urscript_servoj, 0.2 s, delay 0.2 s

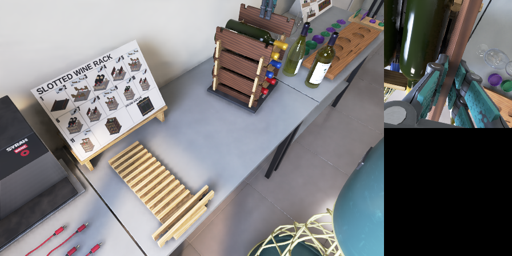R joints 136 47 20 84 -55 -65 4, 791 -548 1166, 0 -2 -100, 13 -99 2, 12. Torso joints 796. Base. Camera 276 491 1708, 43 -46 -77, -73 -68 0
servoj([2.3717, 0.8247, 0.3571, 1.4746, -0.9673, -1.1396, 0.0661])
rq_move(229)
set_torso([0.796])
set_base([0.000, 0.000, 0.0000])

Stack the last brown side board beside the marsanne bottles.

servoj([2.3599, 0.8235, 0.3544, 1.4756, -0.9677, -1.1241, 0.0662])
rq_move(255)
set_base([0.000, 0.000, -0.0003])
